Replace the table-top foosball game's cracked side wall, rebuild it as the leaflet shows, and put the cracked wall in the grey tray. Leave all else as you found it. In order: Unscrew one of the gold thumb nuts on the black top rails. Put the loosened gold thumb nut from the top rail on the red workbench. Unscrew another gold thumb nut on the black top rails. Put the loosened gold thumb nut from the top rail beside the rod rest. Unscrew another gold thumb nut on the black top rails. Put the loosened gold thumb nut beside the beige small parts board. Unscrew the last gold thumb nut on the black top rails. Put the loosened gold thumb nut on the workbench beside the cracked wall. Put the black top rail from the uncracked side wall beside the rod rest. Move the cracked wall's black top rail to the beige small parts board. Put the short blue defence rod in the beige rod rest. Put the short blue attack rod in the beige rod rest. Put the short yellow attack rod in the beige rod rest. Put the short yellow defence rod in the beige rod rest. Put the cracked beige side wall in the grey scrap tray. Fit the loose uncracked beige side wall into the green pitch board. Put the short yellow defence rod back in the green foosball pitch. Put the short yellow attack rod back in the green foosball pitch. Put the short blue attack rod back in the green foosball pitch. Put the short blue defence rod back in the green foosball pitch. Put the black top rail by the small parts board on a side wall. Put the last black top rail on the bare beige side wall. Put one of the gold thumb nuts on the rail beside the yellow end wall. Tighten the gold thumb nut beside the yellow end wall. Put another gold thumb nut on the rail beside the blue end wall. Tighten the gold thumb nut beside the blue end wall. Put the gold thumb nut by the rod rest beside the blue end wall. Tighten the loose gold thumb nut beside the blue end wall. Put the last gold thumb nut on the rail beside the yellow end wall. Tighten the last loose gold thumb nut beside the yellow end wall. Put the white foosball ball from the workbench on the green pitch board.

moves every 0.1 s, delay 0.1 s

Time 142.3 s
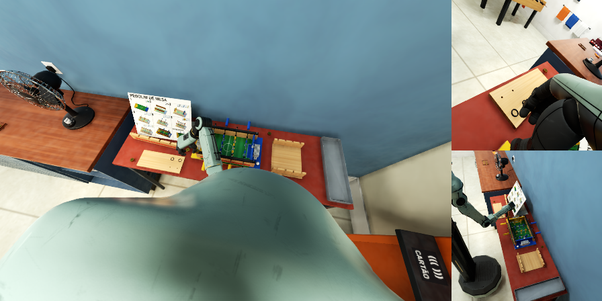C562 R441710359503600503401503489037t522529649i531585650m508585649r487549579e495658283 E520562

R507501497t499490501
R507501498
R508501499t497490500
R508501500t495491500
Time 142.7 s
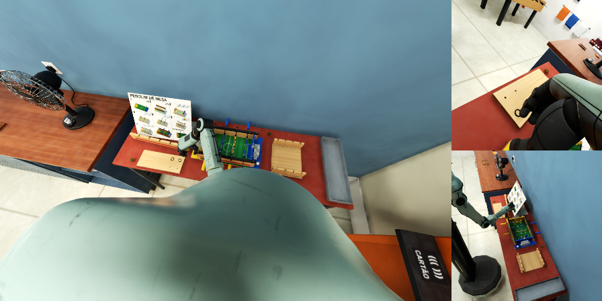C562 R443710357502600503401503489040t524526649i531585650m508585649r487549579e496659281 E520562

R507501501t494493500
R506500503t494495500
R506500503t494497500
R506500504t494498500
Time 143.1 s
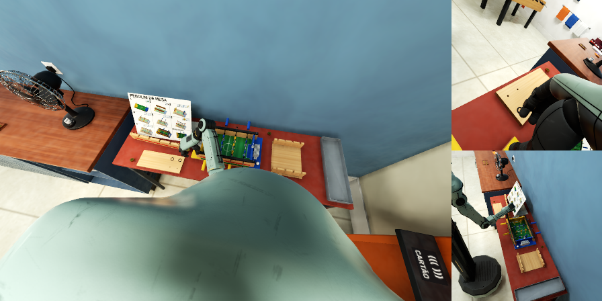C562 R445710357503600503401503489044t522522649i531585650m508585649r487549579e497659281 E520562

R505499505t493500499
R504499506t494501499
R503499507t494503499
R503499507t494504499
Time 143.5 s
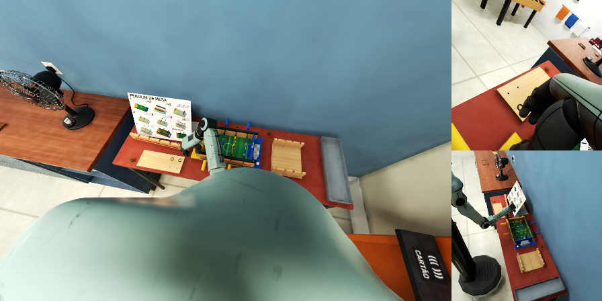C562 R447710358503600503401503489046t520521649i531585650m508585649r487549579e497659282 E520562

R502499507t494506499
R501499507t495507499
R500499507t495508499
Rt496509499
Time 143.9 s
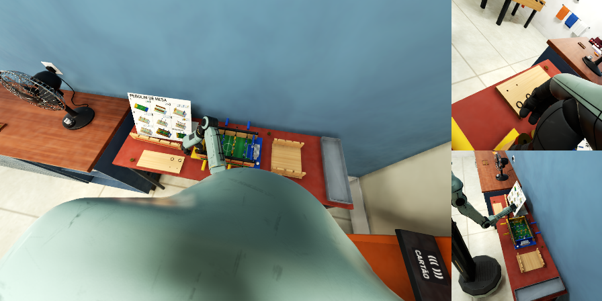C562 R448710360503600503401503489045t518521649i531585650m508585649r487549579e497658283 E520562

R498499503t497510499
Rt498510499
Rt499511499
Rt499512499
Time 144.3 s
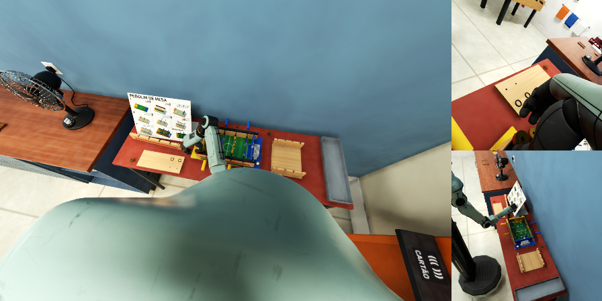C562 R449710361503600503401503489044t517522649i531585650m508585649r487549579e497658284 E520562

Rt500513499
R496500504t500514498
R495500506
R494500506t500515497
R493500505
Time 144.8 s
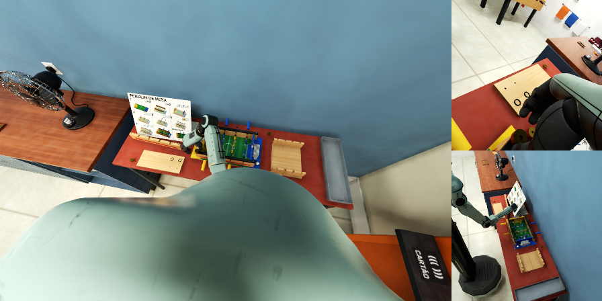C562 R448710362503600503401503489043t518523649i531585650m508585649r487549579e496657286 E520562

R493499504t502516497
R493499502t504515497
R493499500t506513498
R493499499t507510499
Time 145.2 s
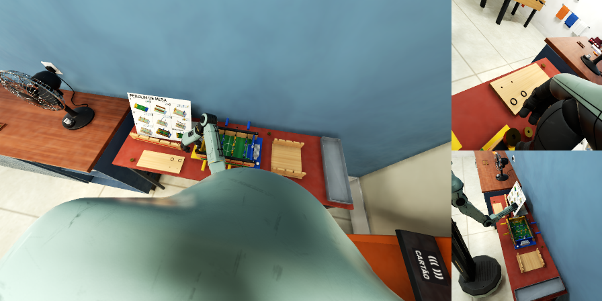C562 R446710364503600503401503489036t514531647i531585650m508585649r487549579e496656287 E520562

R493500499t508507499
R494501498t508502500
R495501498t507498501
R496500498t505495501
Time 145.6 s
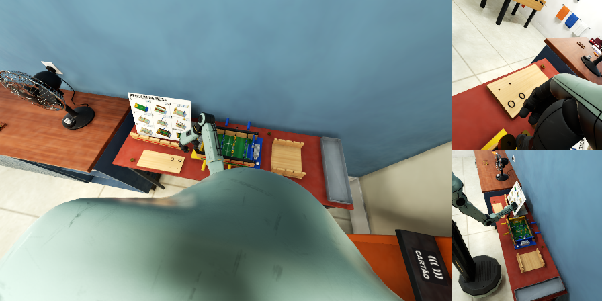C562 R443710364503600503401503489028t519538647i531585650m508585649r487549579e495656288 E520562

R496500497t504494502
R496501496t503493501
R497501495t503493501
R498501494t503493501
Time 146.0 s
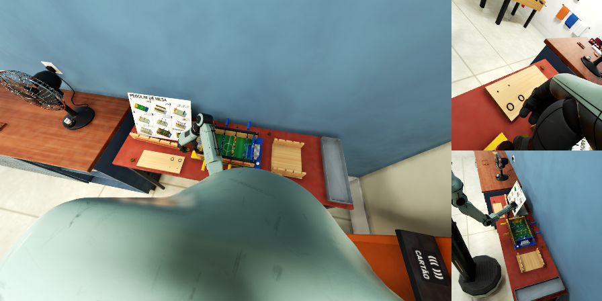C562 R441710363503600503401503489034t520533648i531585650m508585649r487549579e494656287 E520562

R498501494t503493501
R499500493t503492501
R501500493
R502500493t503493501
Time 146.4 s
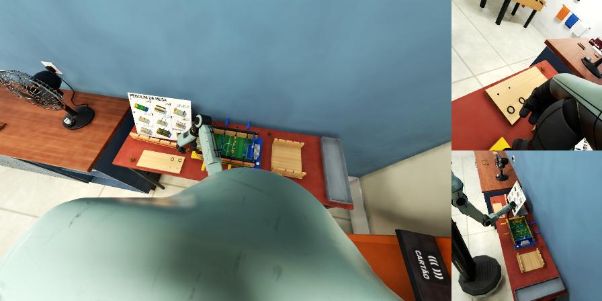C562 R440710361503600503401503489037t520529648i531585650m508585649r487549579e494657285 E520562

R503500494t503492502
R504501494
R505501494t503492501
R506502495t502491501
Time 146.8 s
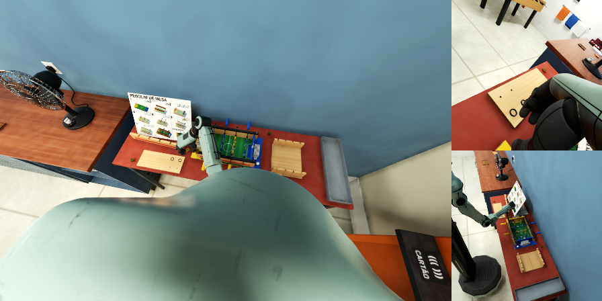C562 R441709359503600503401503489037t521529649i531585650m508585649r487549579e495658283 E520562

R506502496
R507501496
R508501498t499490501
R508500499
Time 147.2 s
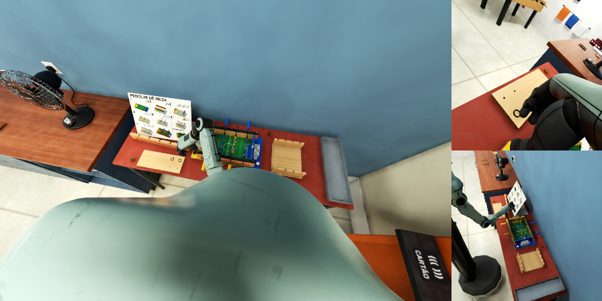C562 R442710357503600503401503489038t524528649i531585650m508585649r487549579e496659281 E520562

R508500500t496491500
R507501501t494493500
R507501502
R507500503t494497500
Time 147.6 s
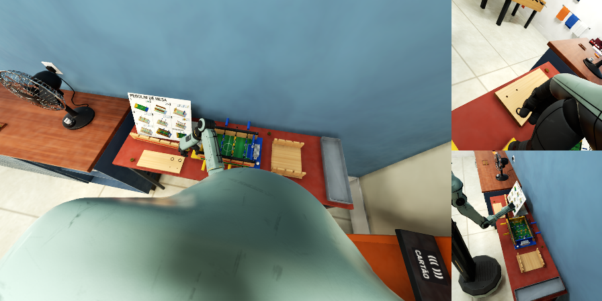C562 R445710357503600503401503489044t523523649i531585650m508585649r487549579e497659281 E520562

R506500505t493498500
R505500505t493500500
R504499506t493501499
R504499507t493503499
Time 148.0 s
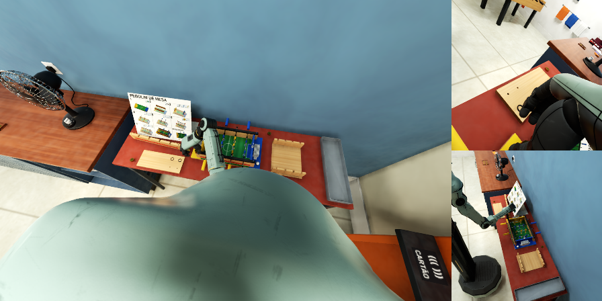C562 R447710357503600503401503489045t521521649i531585650m508585649r487549579e497659281 E520562

R503499507t494504499
R501499507t494506499
R499499508t495507499
R498499507t495508499
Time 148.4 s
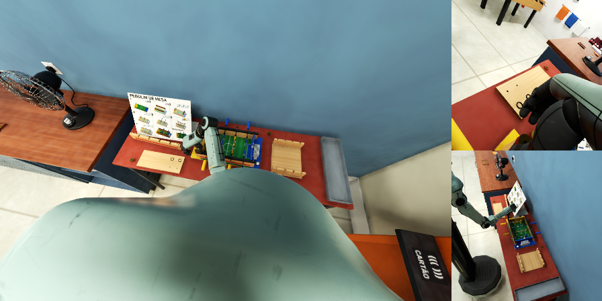C562 R448710360503600503401503489046t519520649i531585650m508585649r487549579e497658284 E520562

R498499505t496510499
Rt497511498
Rt498512498
Rt499513498
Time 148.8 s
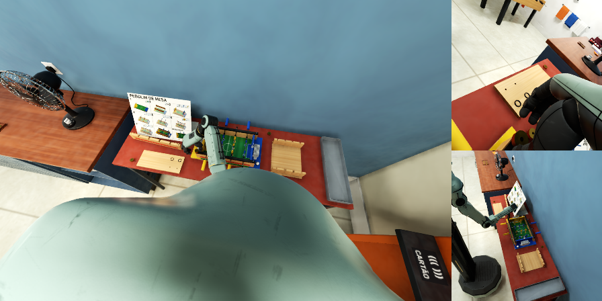C562 R448710361503600503401503489045t517521649i531585650m508585649r487549579e497658284 E520562

Rt500514498
R499500501t501515498
R507501501t501515498
R513502501500504501500t501515498
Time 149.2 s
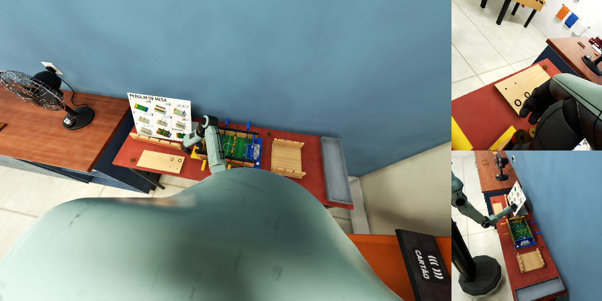C562 R450710361503600503401503489039t517527648i531585650m508585649r487549579e497658284 E520562

R509502501500520500500t501511498
R503500500500535500500t502506499
R500499498501539500500t503502500
R499499498501538500500t503500500
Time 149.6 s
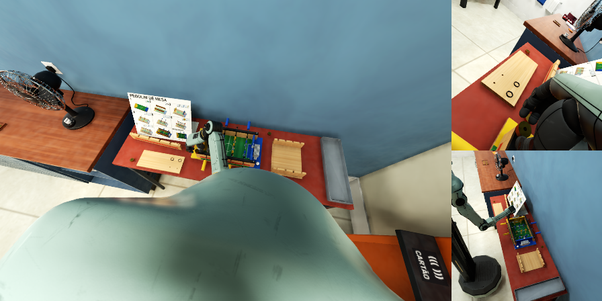C562 R453711362503600501405503532031t518535647i531585650m508585649r487549579e500662272 E520562

R499500499501537500500t503498500
R499501500501533500500t501496501
R500501501501530500500t500494501
R500500501501529500500t499494501
